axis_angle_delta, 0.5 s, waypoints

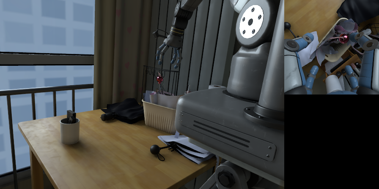R 503 -221 364, 27 2 -96, 17 -98 2, 90, tips 0 -52 123, 52 0 123, 0 51 123, -52 0 123. Camera -141 492 427, 73 -65 -23, -65 -76 7

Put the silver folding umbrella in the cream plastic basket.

position: -2.4 1.2 0.8; rotation: 0.48 0.88 0.03 0.8; gripper: 9.0; thumb: 0.0 0.0 0.0; index: 0.0 0.0 0.0; middle: 0.0 0.0 0.0; ring: 0.0 0.0 0.0
